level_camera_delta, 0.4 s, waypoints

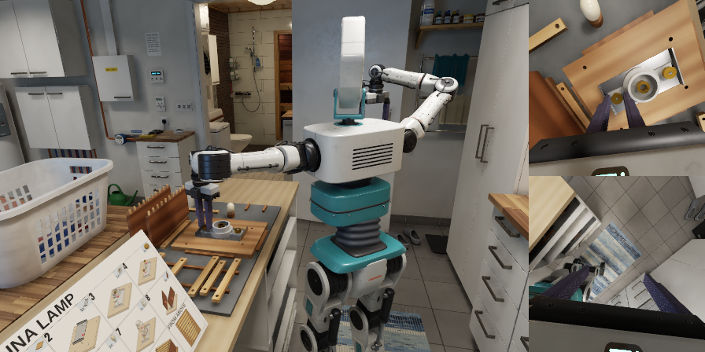R 511 327 1601, 0 100 0, 91 0 42, 128. L -243 584 1144, 0 100 0, 84 0 -54, 30. Base. Camera 647, -1 33 94, 100 3 0

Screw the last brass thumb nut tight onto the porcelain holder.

L500500500500505500485 B500500500
